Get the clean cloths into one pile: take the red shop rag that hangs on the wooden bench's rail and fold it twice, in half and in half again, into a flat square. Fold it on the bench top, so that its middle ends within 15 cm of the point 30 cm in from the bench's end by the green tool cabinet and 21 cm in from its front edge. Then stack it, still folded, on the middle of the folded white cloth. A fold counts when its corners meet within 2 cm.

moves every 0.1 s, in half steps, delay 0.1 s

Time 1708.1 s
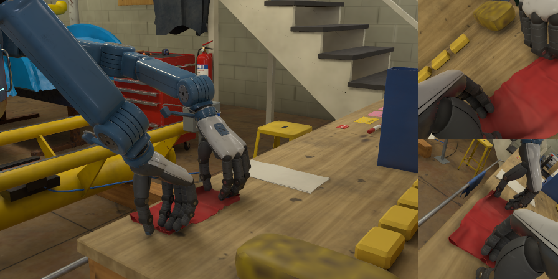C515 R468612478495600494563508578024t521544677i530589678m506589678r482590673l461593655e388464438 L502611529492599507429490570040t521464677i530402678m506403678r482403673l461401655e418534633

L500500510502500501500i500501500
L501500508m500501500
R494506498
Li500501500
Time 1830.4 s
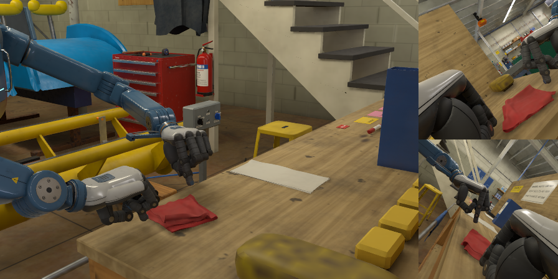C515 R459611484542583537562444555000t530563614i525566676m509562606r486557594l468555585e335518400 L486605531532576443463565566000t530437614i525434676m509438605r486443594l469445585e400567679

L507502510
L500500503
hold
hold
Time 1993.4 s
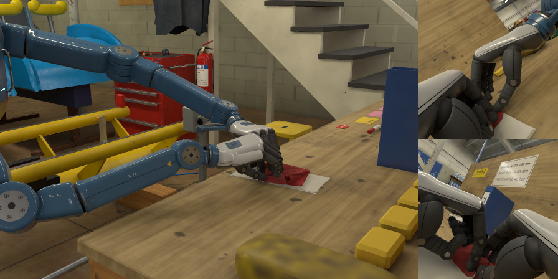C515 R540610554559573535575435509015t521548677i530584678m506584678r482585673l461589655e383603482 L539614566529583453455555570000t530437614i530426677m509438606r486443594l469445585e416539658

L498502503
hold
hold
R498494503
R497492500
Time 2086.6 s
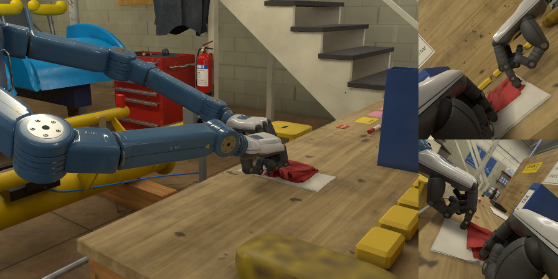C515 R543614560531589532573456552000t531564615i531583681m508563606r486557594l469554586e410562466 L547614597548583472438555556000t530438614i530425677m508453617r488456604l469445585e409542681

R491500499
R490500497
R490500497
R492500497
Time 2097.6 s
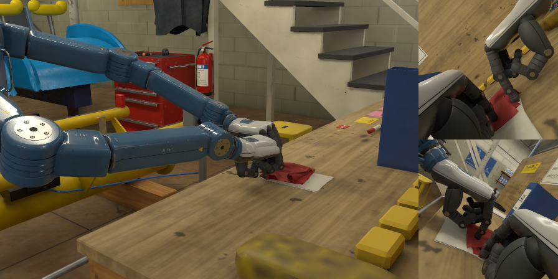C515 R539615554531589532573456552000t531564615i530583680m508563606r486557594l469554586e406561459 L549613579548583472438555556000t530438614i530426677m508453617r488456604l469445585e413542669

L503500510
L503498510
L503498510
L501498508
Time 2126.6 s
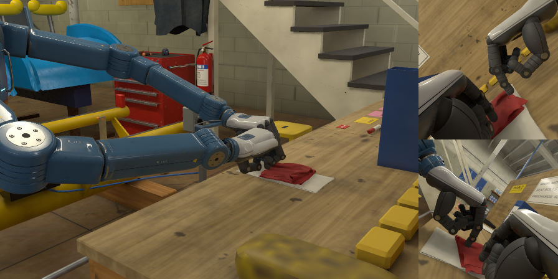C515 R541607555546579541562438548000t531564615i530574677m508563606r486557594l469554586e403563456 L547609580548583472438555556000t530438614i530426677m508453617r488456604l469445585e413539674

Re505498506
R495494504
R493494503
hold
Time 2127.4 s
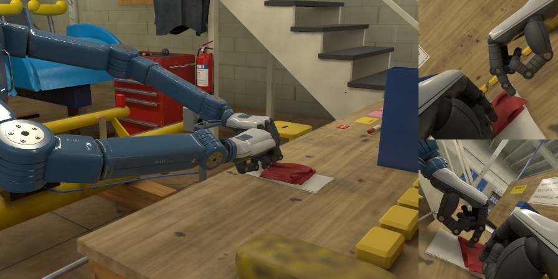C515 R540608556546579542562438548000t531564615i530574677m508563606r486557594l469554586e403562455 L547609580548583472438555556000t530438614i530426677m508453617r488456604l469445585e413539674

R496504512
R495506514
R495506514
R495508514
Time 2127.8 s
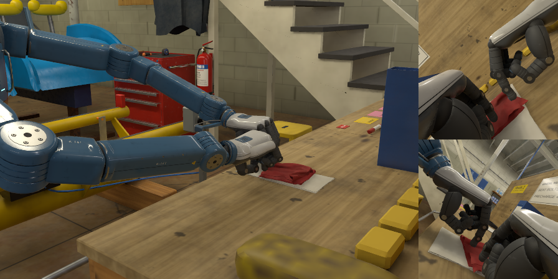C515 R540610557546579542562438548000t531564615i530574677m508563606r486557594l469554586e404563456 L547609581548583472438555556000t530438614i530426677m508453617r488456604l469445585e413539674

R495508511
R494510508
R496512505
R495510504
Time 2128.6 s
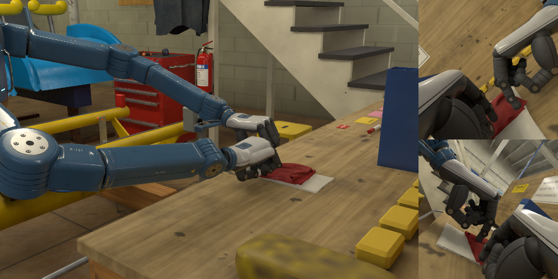C515 R540615559546578542562438548000t531564615i530574677m508563606r486557594l469554586e403568459 L547609580548583472438555556000t530438614i530426677m508453617r488456604l469445585e413539674

hold
R496502505 L499498504
L500498507
L501500508
L503502512
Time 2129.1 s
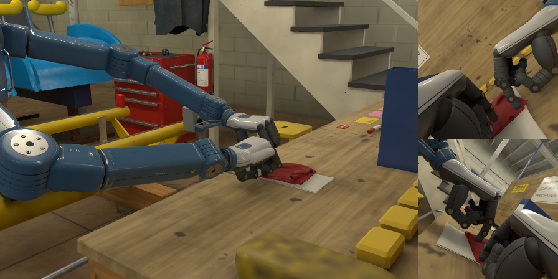C515 R540615559546578542562438548000t531564615i530574677m508563606r486557594l469554586e403568460 L547609581548583472438555556000t530438614i530426677m508453617r488456604l469445585e413539673

L502504511
L501508508
L499510504
L498512503
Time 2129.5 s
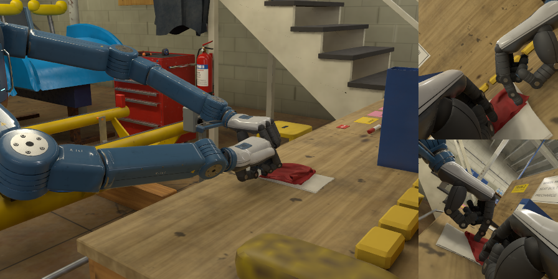C515 R540615559546578542562438548000t531564615i530574677m508563606r486557594l469554586e403568460 L548610583548583472438555556000t530438614i530426677m508453617r488456604l469445585e413540673

L498508503
L497504500
hold
hold
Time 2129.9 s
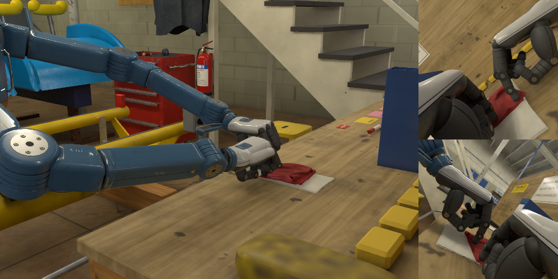C515 R540615559546578542562438548000t531564615i530574677m508563606r486557594l469554586e403568460 L548613583548583472438555556000t530438614i530426677m508453617r488456604l469445585e412542672

L498498503
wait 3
L497498500
L496498499
L494498495
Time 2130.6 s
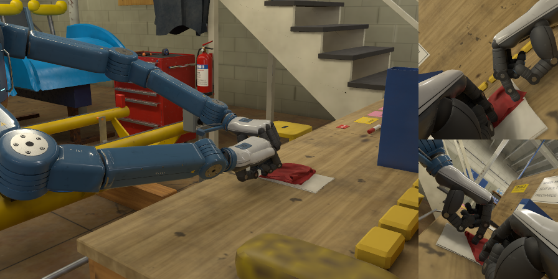C515 R540615559546578542562438548000t531564615i530574677m508563606r486557594l469554586e403568460 L548613583548583472438555556000t530438614i530426677m508453617r488456604l469445585e412542672

L493498493
L491498491
L491498491
L491498491
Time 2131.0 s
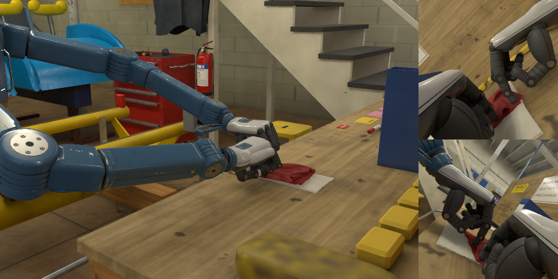C515 R540615559546578542562438548000t531564615i530574677m508563606r486557594l469554586e403568460 L547613581548583472438555556000t530438614i530426677m508453617r488456604l469445585e412542672

L491498491
L492500494
hold
L497498500
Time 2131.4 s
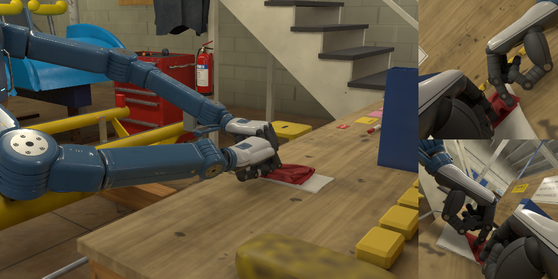C515 R540615559546578542562438548000t531564615i530574677m508563606r486557594l469554586e403568460 L546613579548583472438555556000t530438614i530426677m508453617r488456604l469445585e412542672

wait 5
L498498503
L499498504
L501498506
hold
hold
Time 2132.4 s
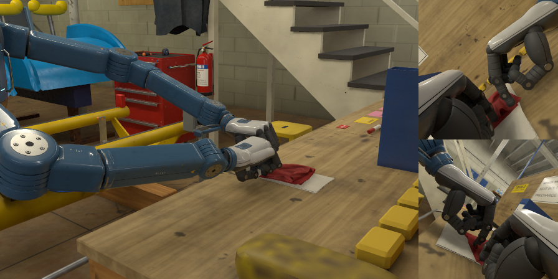C515 R540615559546578542562438548000t531564615i530574677m508563606r486557594l469554586e403568460 L546613579548583472438555556000t530438614i530426677m508453617r488456604l469445585e412542672

L498498503
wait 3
L499500502
hold
L499498504
hold
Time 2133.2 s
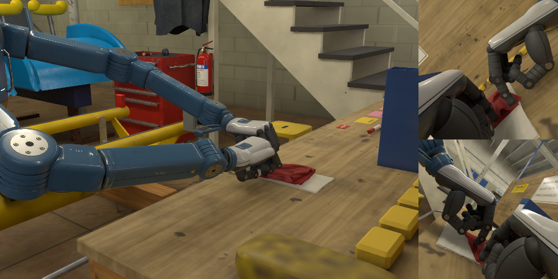C515 R540615559546578542562438548000t531564615i530574677m508563606r486557594l469554586e403568460 L547613580548583472438555556000t530438614i530426677m508453617r488456604l469445585e412542672

L499500504
hold
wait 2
L500500503
L499502504
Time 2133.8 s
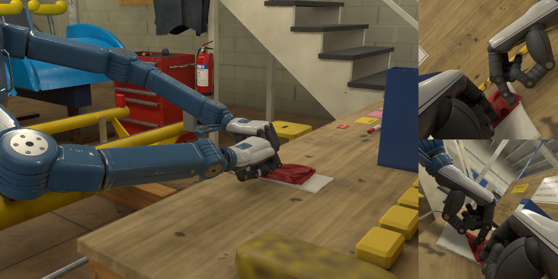C515 R540615559546578542562438548000t531564615i530574677m508563606r486557594l469554586e403568460 L547613580548583472438555556000t530438614i530426677m508453617r488456604l469445585e412542672

L499502504
L501502506
L501502506
hold
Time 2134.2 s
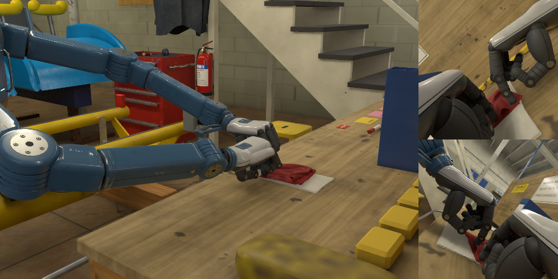C515 R540615559546578542562438548000t531564615i530575677m508563606r486557594l469554586e403568460 L547613581548583472438555556000t530438614i530425677m508453617r488456604l469445585e412543672

L499502504
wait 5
R495500504
R493498503
R493498503
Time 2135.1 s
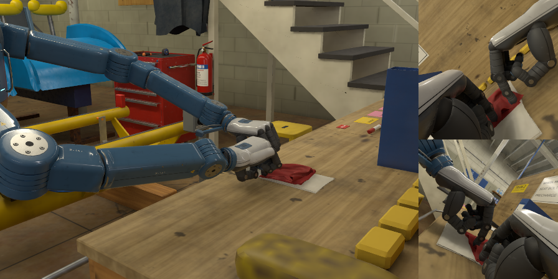C515 R540615559546578542562438548000t531564615i530575677m508563606r486557594l469554586e403568460 L547613581548583472438555556000t530438614i530425677m508453617r488456604l469445585e412543672

R493498503
R492498501
R490498500
hold
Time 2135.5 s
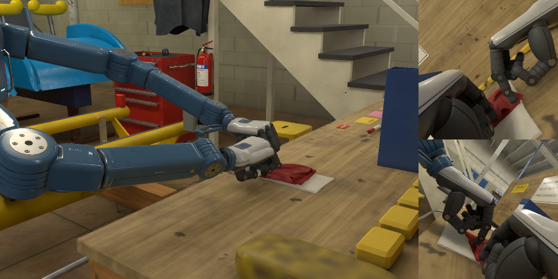C515 R539614559546578542562438548000t531564615i530576677m508563606r486557594l469554586e403568459 L547613581548583472438555556000t530438614i530425677m508453617r488456604l469445585e412543672

R493498500
L499502504
R494498501
hold
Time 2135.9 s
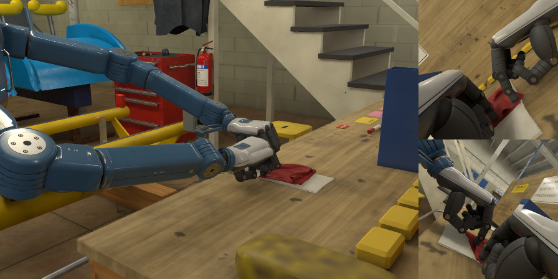C515 R539615558546579542562438548000t531564615i530576678m508563606r486557594l469554586e402567458 L548613581548583472438555556000t530438614i530425677m508453617r488456604l469445585e412543672

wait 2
R494498501
hold
R493498500
hold
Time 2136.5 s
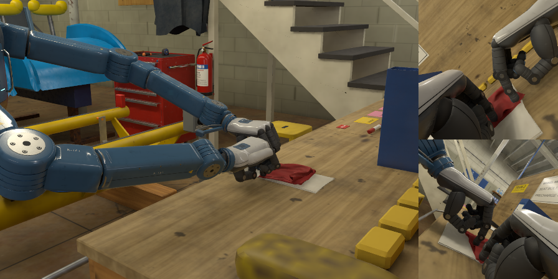C515 R539615558546579542562438548000t531564615i530576678m508563606r486557594l469554586e402568458 L548613581548583472438555556000t530438614i530425677m508453617r488456604l469445585e412543672

R493496500
R493496500
hold
hold
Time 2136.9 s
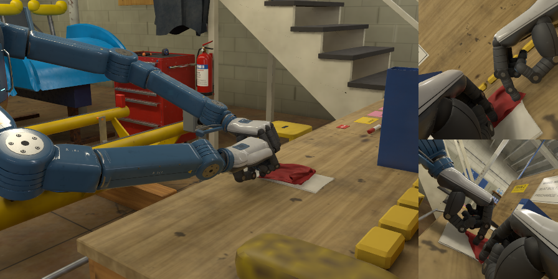C515 R538615557546579542562438548000t531564615i530576678m508563606r486557594l469554586e402567457 L548613581548583472438555556000t530438614i530425677m508453617r488456604l469445585e412543672

hold
R493496503
hold
R494498501
R494498501
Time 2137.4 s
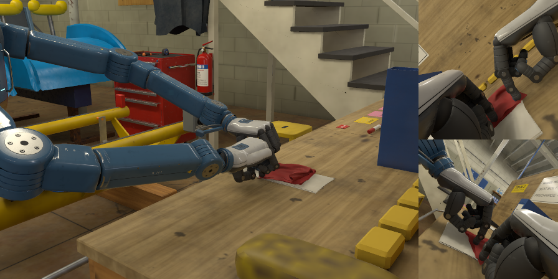C515 R538615557546579542562438548000t531564615i530576677m508563606r486557594l469554586e401567456 L548613581548583472438555556000t530438614i530425677m508453617r488456604l469445585e412543672

hold
R494498501
hold
R494496501
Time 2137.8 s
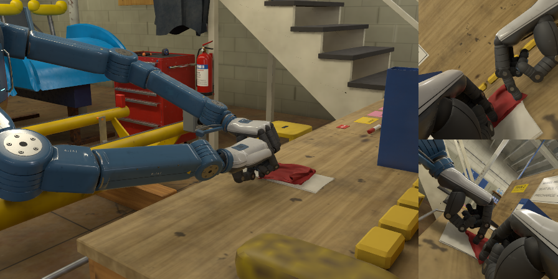C515 R537615556546579542562438548000t531564615i530576678m508563606r486557594l469554586e401567456 L548613581548583472438555556000t530438614i530425677m508453617r488456604l469445585e412543672

hold
hold
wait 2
R495494504
R495490504
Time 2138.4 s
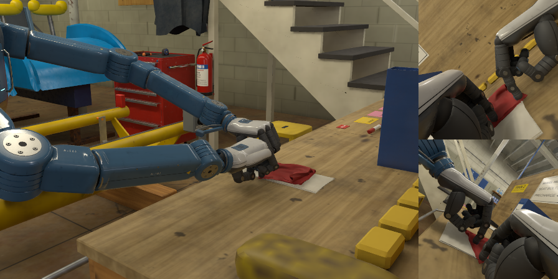C515 R537615556546579542562438548000t531564615i530576678m508563606r486557594l469554586e401567456 L548613581548583472438555556000t530438614i530425677m508453617r488456604l469445585e412543672

R496486502
R494480501502502501500
R491478496504504501500e497500498
R487474488507508500500e484520496
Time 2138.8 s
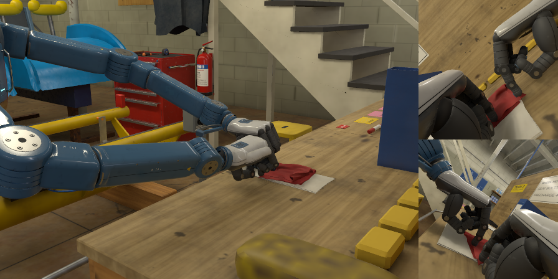C515 R537612556546578542563438547000t531564615i530574677m508563606r486557594l469554586e401565455 L548613581548583472438555556000t530438614i530425677m508453617r488456604l469445585e412543672

R483472483510510500500e472538495
R482472480512510501500
R483474483512510501500 L497500500
R487480488508508499500
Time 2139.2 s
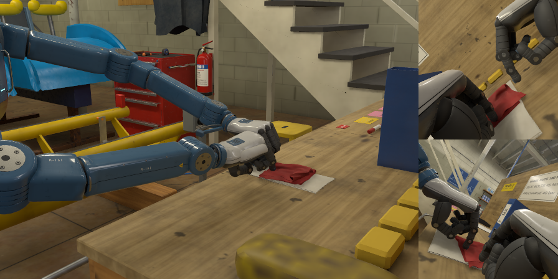C515 R535607551548576544566436538000t531564615i530574677m508563606r486557594l469554586e395572452 L548613581549583472438555556000t530438614i530425677m508453617r488456604l469445585e412543672

R490488493506506499500
R494492498
L496502502
hold
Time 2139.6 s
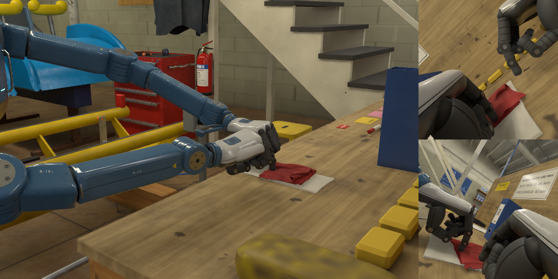C515 R534605549550574545568434533000t531564615i530574677m508563606r486557594l469554586e390579452 L548613581548583472438555556000t530438614i530425677m508453617r488456604l469445585e412543672

hold
hold
hold
L497500500
R496496505
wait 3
R499498509498498499500
R501500513497498500500
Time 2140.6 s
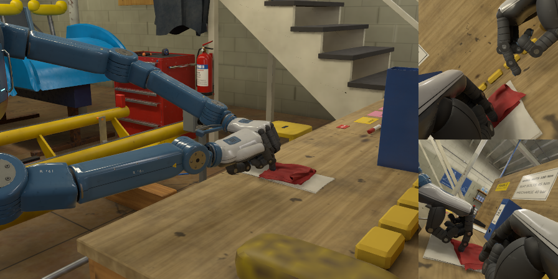C515 R534605549550574545567434533000t531564615i530574677m508563606r486557594l469554586e390579453 L548613581548583472438555556000t530438614i530425677m508453617r488456604l469445585e412543672

R503500520493496503500
R503504527489494505500
R507504532489494505500
R504506535488492506500
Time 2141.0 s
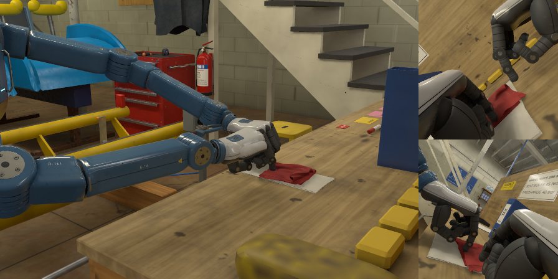C515 R535606553547577543567438539000t531564615i530574677m508563606r486557594l469554586e394576454 L548613581548583472438555556000t530438614i530425677m508453617r488456604l469445585e412543672

R504504535486492505500
R507504532486492505500
R507506532489494505500
R506508529492496504500
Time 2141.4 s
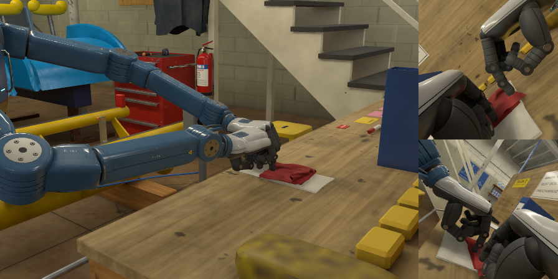C515 R537609560541583538567444549000t531564615i530574677m508563606r486557594l469554586e401570458 L548613581548583472438555556000t530438614i530425677m508453617r488456604l469445585e412543672

R503514527493496503500
R504514518
R502512514
R500510507
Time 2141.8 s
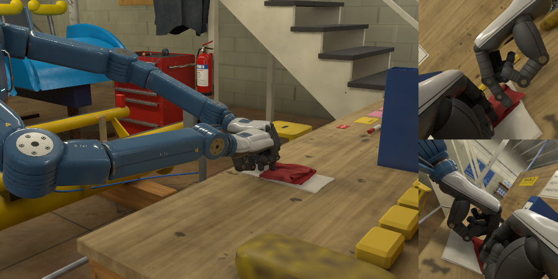C515 R538612565539585536567447552000t531564615i530574677m508563606r486557594l469554586e405569463 L548613581548583472438555556000t530438614i530425677m508453617r488456604l469445585e412542672

hold
R498498503
hold
hold
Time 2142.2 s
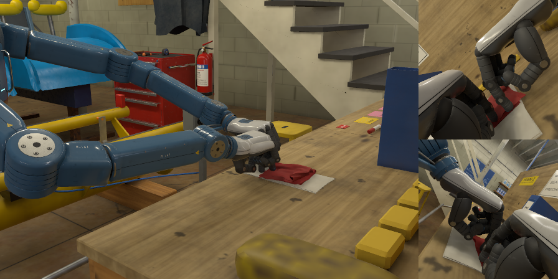C515 R539613565539585536567447552000t531564615i530574677m508563606r486557594l469554586e405570464 L548613581549583472438555556000t530438614i530425677m508453617r488456604l469445585e412543672

hold
hold
hold
R494496501
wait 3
R496500502
hold
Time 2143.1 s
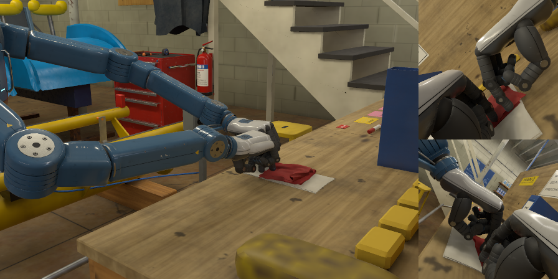C515 R539613565539585536567447552000t531564615i530574677m508563606r486557594l469554586e405570464 L548613581548583472438555556000t530438614i530425677m508453617r488456604l469445585e412543672

R496502502
R498504503
R498506503
R496504502
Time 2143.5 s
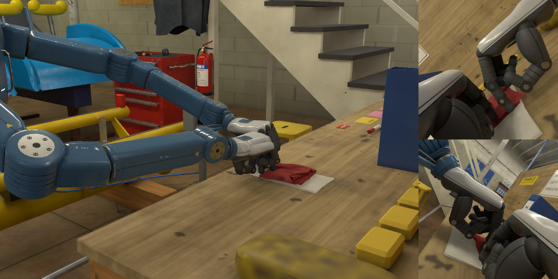C515 R539615565539585536567447552000t531564615i530574677m508563606r486557594l469554586e405570464 L548613581548583472438555556000t530438614i530425677m508453617r488456604l469445585e412543672

R496504502
hold
hold
hold
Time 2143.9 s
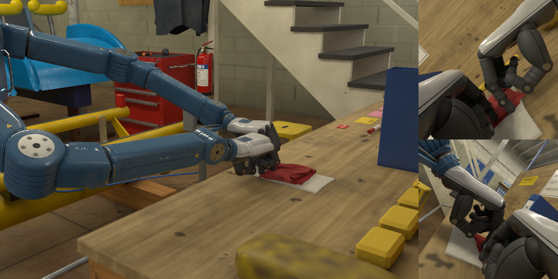C515 R539615565539584536567447552000t531564615i530574677m508563606r486557594l469554586e405570465 L548613581549583472438555556000t530438614i530425677m508453617r488456604l469445585e412543672

L496500502
hold
L498500503
L498498503
L498498506
hold
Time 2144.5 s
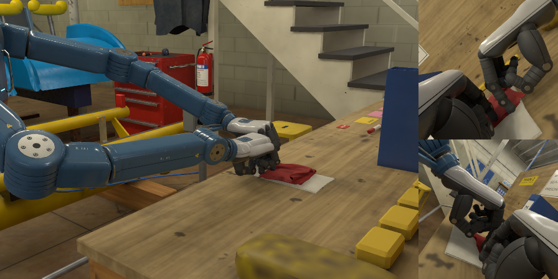C515 R539615565539584536567447552000t531564615i530574677m508563606r486557594l469554586e405570465 L548613581548583472438555556000t530438614i530425677m508453617r488456604l469445585e412542672

L501498506
R496504502 L501498506
L501498506
hold
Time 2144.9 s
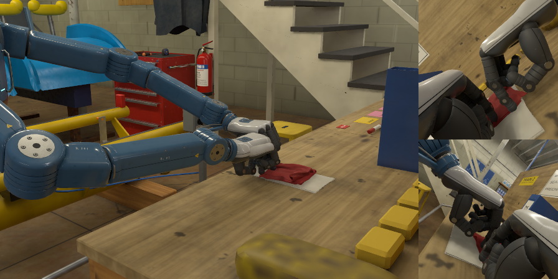C515 R539615565539584536567447552000t531564615i530574677m508563606r486557594l469554586e405570465 L548613582548583472438555556000t530438614i530425677m508453617r488456604l469445585e412542672

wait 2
L498498503
L499498504
L501500506
L501500506
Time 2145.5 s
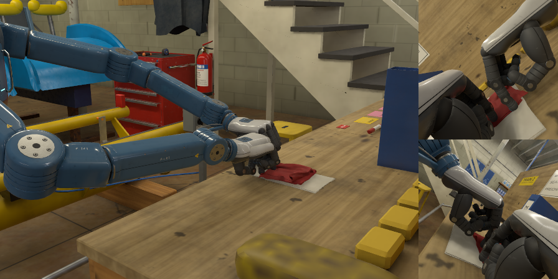C515 R539615565539584536567447552000t531564615i530574677m508563606r486557594l469554586e405570465 L548613583548583472438555556000t530438614i530425677m508453617r488456604l469445585e412542672

L501498506
L501498506
L501500506
hold
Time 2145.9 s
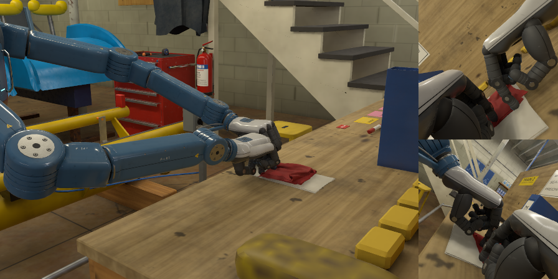C515 R539615565539584536567447552000t531564615i530574677m508563606r486557594l469554586e405570465 L549613584548583472438555556000t530438614i530425677m508453617r488456604l469445585e413542672

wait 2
L498498503
hold
L499500504
L499500504
L501498506
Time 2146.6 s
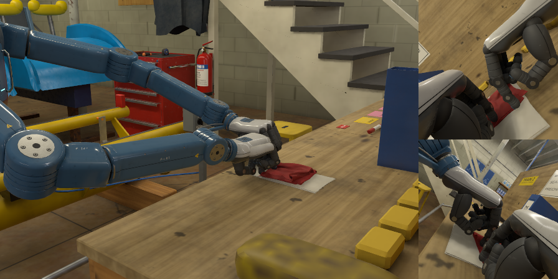C515 R539615565539584536567447552000t531564615i530574677m508563606r486557594l469554586e405570465 L549613584548583472438555556000t530438614i530425677m508453617r488456604l469445585e413542672

hold
L499500504
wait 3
R498502503
R498500503
R495496504
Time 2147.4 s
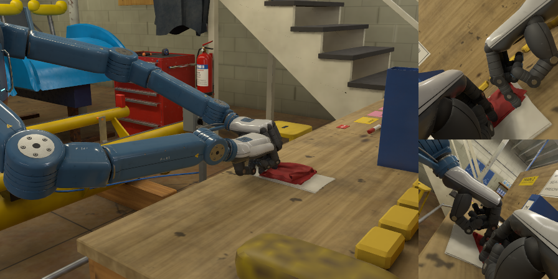C515 R539615565539584536567447552000t531564615i530574677m508563606r486557594l469554586e405570465 L550613585548583472438555556000t530438614i530425677m508453617r488456604l469445585e413542672

R495490504
R496486502
R497482500
R496482492502500497500
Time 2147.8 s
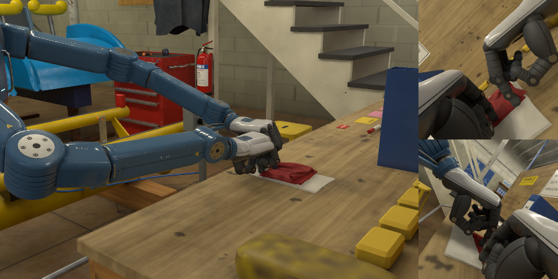C515 R539614565539585536567447552000t531564615i530574677m508563606r486557594l469554586e405570464 L550613585548583472438555556000t530438614i530425677m508453617r488456604l469445585e413542672

R494482484505502496500
R495484472507504493500
R496480468510504493500
R495484467510504493500
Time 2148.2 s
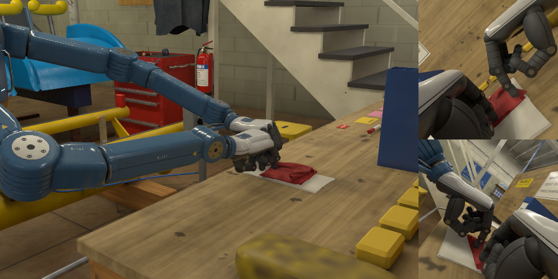C515 R539610561542582538566443549000t531564615i530574677m508563606r486557594l469554586e403570461 L550613585548583472438555556000t530438614i530425677m508453617r488456604l469445585e413542672

R495484469510502493500
R495488479506502495500
R498488486502502497500
R494492498
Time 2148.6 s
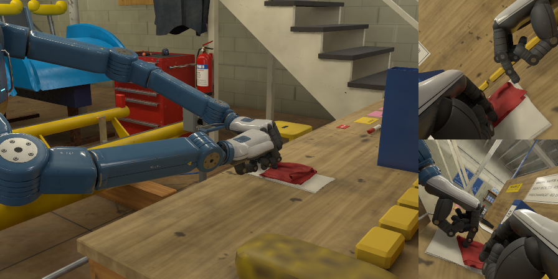C515 R539608554547577542564437544000t531564615i530574677m508563606r486557594l469554586e399569455 L550613585548583472438555556000t530438614i530425677m508453617r488456604l469445585e413542672

R496496502501500498500
hold
R495496504
hold
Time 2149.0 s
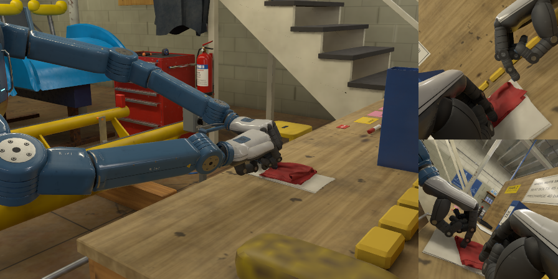C515 R539607553548576543563436543000t531564615i530574677m508563606r486557594l469554586e399569455 L550613585548583472438555556000t530438614i530425677m508453617r488456604l469445585e413542672

hold
R494496505
R494494505
R494494505
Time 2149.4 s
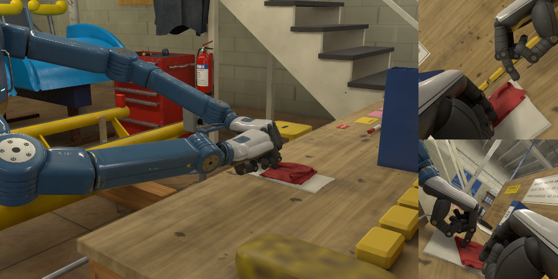C515 R539607553548576543563436543000t531564615i530574677m508563606r486557594l469554586e399569455 L550613585548583472438555556000t530438614i530425677m508453617r488456604l469445585e413542672

hold
hold
R496498509
R497502515499500502500
